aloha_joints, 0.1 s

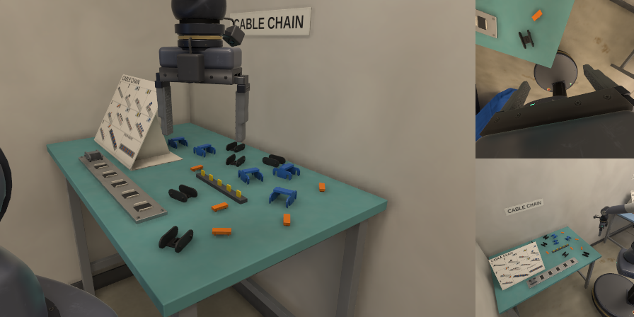R joints 18 13 103 0 64 -18, 386 -103 279, 0 0 -100, 0 -100 0, 110. Torso joints 538. Base. Camera -89 -306 414, 90 28 -33, 30 -95 1
[0.306, 0.222, 1.794, 0.000, 1.125, -0.306, 1.00, 0.538, 0.000, 0.000, 0.000]

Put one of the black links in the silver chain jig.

[0.306, 0.222, 1.794, -0.001, 1.126, -0.305, 1.00, 0.538, -0.004, 0.059, -0.064]
